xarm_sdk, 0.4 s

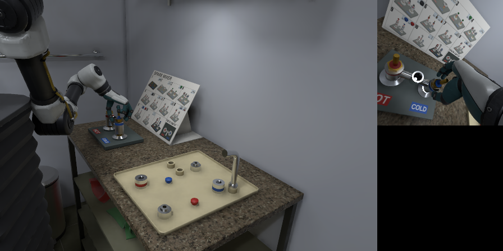R 494 -330 114, -1 0 -100, 34 -94 -1, 43, tips 16 18 124, 24 76 125, 6 77 125, -10 40 61, -22 39 54. Base. Camera -626 -467 512, 92 -14 -36, -13 -99 5
arm.set_servo_cartesian([493.9, -329.6, 114.1, -179.6, 0.3, 19.6])
arm.set_gripper_position(385)
arm.move_thumb(16.1, 17.8, 124.2)
arm.move_index(24.3, 75.8, 125.1)
arm.move_middle(5.9, 76.6, 125.4)
arm.move_ring(-9.8, 40.1, 60.9)
arm.move_little(-21.6, 39.1, 53.7)
base.move(0.0, 0.0, 0.0)

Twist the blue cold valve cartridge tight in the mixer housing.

arm.set_servo_cartesian([494.2, -329.6, 114.3, -180.0, 0.0, 73.2])
arm.set_gripper_position(383)
arm.move_thumb(15.4, 17.5, 124.2)
arm.move_index(24.3, 76.9, 125.0)
arm.move_middle(5.9, 76.8, 125.4)
arm.move_ring(-9.8, 40.2, 64.3)
arm.move_little(-21.0, 39.2, 58.0)
base.move(0.1, 0.0, 0.0)
